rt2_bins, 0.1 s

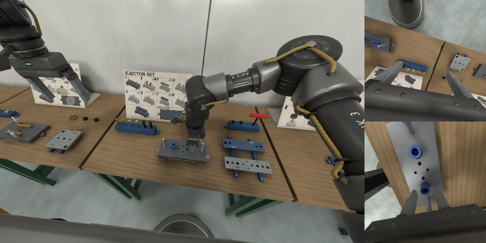R 447 -13 98, 0 0 -100, 100 -5 0, 40. L 418 395 362, 0 0 -100, 0 100 0, 110. Base. Camera 130 7 579, 69 6 -72, 9 -100 0

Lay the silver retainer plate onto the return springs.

0 128 128 129 128 128 128 162 128 128 128 128 128 128 0 128 128 128
